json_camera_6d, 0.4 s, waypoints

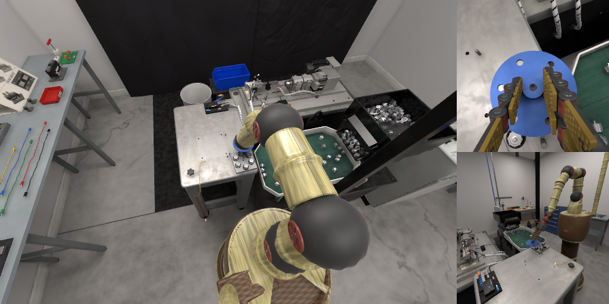R 93 -70 1116, 8 -7 99, 99 12 -8, 29. Base. Camera 1036, 0 -53 -85
{"arm": {"position": [0.093, -0.070, 1.116], "rotation": [0.117, -0.990, -0.079, 0.990, 0.123, -0.076], "gripper": 0.029}, "base": [0.000, 0.000, 0.000]}

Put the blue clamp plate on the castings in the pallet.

{"arm": {"position": [0.095, -0.007, 1.077], "rotation": [0.117, -0.990, -0.080, 0.990, 0.123, -0.075], "gripper": 0.000}, "base": [0.000, 0.000, 0.000]}
